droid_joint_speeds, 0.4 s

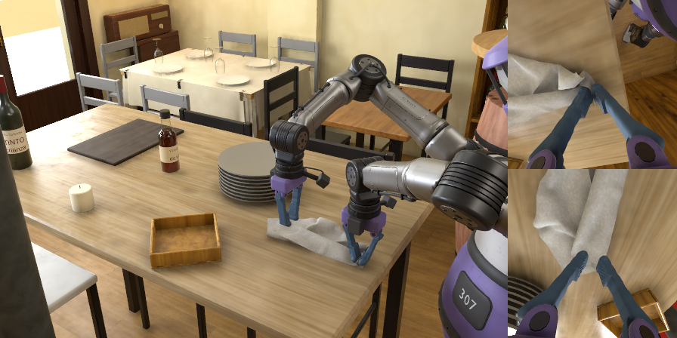R joints -45 133 46 103 117 -77 90, 474 -295 57, 0 0 -100, 75 66 0, 17. L joints 125 -17 -111 83 -49 67 -53, 345 -154 18, 0 0 -100, -66 75 0, 2. Torso joints 281. Camera 738 739 711, -16 -88 -44, -98 19 -3

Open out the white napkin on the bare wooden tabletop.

[-0.12, -0.08, 0.15, 0.01, -0.10, -0.08, -1.36, 0.83, -0.01, -0.01, 0.00, -0.02, 0.00, 0.01, -0.01, 0.99, -0.001]
